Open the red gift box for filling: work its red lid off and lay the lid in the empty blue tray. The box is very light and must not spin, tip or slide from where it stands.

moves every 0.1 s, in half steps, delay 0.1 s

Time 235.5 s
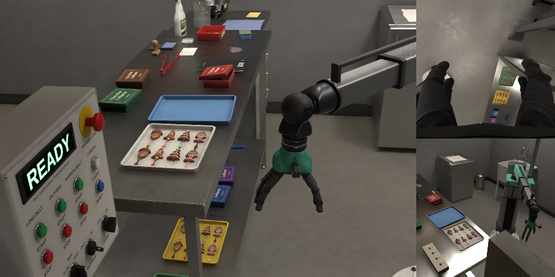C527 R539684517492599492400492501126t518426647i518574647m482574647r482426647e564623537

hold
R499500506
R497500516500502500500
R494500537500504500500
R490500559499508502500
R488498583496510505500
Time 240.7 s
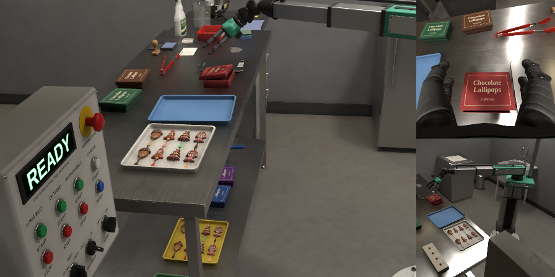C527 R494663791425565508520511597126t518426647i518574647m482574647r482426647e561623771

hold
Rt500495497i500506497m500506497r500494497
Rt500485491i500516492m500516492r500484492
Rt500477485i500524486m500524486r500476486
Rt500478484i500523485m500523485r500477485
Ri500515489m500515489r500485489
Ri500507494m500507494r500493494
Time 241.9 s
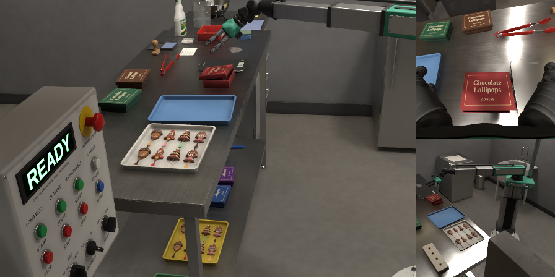C527 R494663791425565508520511597126t518399627i518602629m482602629r482398629e561623771

R500542500e498538499
R500552500e496544500
R500558500e493544501
R500554500e496544500
R500548500e498542499
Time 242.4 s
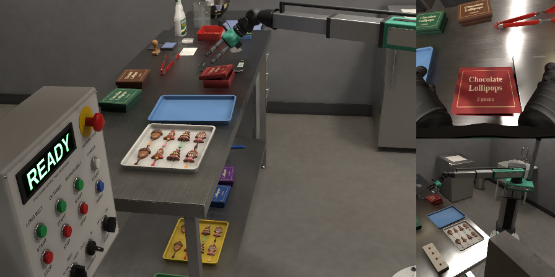C527 R494675791426567508520511597126t518399627i518603629m482603629r482397629e560633771

R500540500e503542499
R500526500e505530498
hold
hold
hold
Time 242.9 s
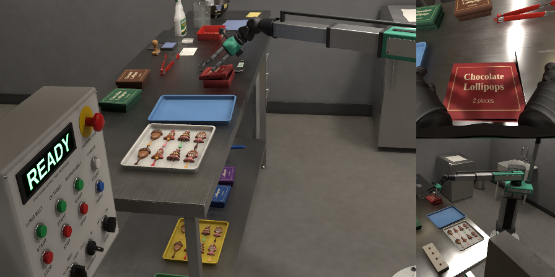C527 R494682791425565508520511597126t518399627i518603629m482603629r482397629e561642771

hold
R498500499
R495502496501500498500
R494510493501500494500
R494516493501500489500
R494520495500500487500
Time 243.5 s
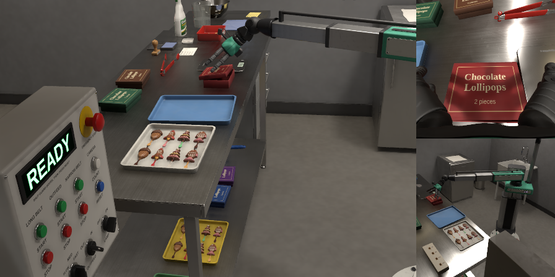C527 R493684790427568508521510597126t518399627i518603629m482603629r482397629e558642770

R497522496498500486500
R498518499499500488500
R500510500499500493500
R500506500500500496500
hold
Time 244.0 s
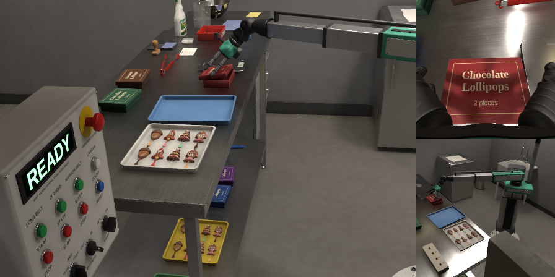C527 R493688789434575508522509597126t518399627i518603629m482603629r482397629e554642770

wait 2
R498500499t500509507i500490505m500490505r500510505
R497500496t500512510i500486508m500486508r500514508
R497500496t500511510
Rt500512509i500488508m500488508r500512508
Rt500513508i500489508m500489508r500511508
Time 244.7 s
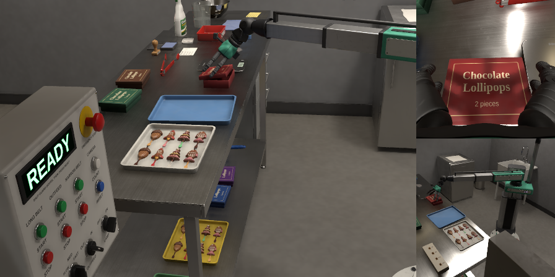C527 R492688789434575508522509597126t518411637i518590636m482590636r482410636e553642770

Rt500512507i500489507m500496503r500504503
Rt500499499i500500499r500503501
Rt500499498i500498500m500492503r500508503
Rt500502500i500494502m500487506r500513506
Rm500487506r500513506
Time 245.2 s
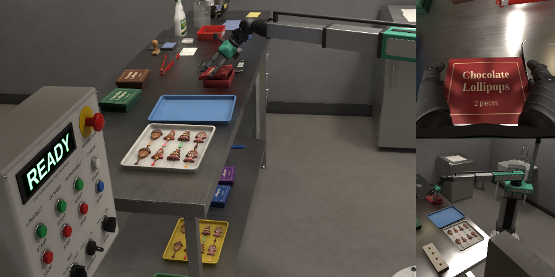C527 R493688789434575508522509597126t518419642i518581642m482588638r482413638e553642770

hold
Ri500497501
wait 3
R499500502
hold
hold
R500498500
R500488500e500486500
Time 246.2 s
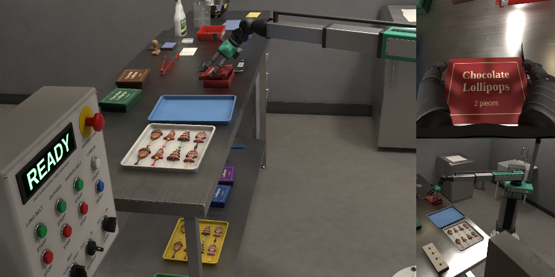C527 R492688789434575508522509597126t518424644i518573645m482587638r482413638e553642770

R500472500e500472500
R500460500e500462500
R500462500e499462502
R499474502e499474502
hold
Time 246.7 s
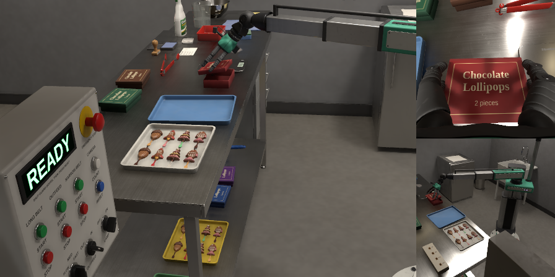C527 R492681789434575508522509597126t518424644i518573645m482587638r482413638e553635770

R500500500
hold
hold
hold
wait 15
R497500492
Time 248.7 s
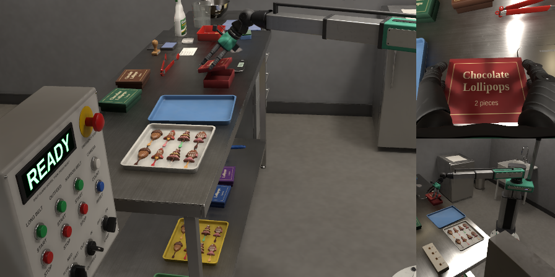C527 R492680789434575508522509597126t518424644i518573645m482587638r482413638e553634770

R496500480
R491498463501500503500
R485496447503498504500
R479494426503498504500
R476494414503498504500
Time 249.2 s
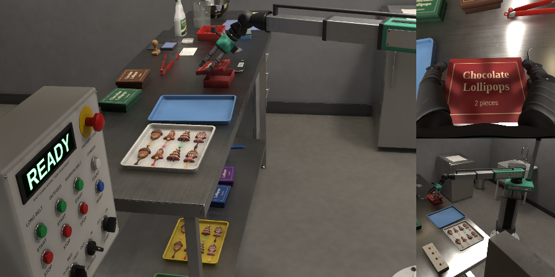C527 R490679779433574508521508598126t518424644i518573645m482587638r482414638e552634763

R475492407505498504500
R474492404504496506500
R473492401502496505500
R473494401505498504500
R473494401505498504500
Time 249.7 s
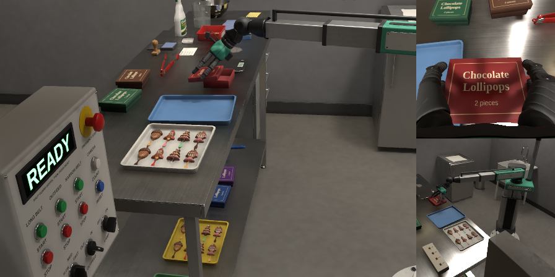C527 R481677750429570509518505598126t518424644i518573645m482587639r482414638e548634734

R474492404502496505500
R474492406502496505500
R473494403505498504500
R474494404505498504500
R476492409502498505500
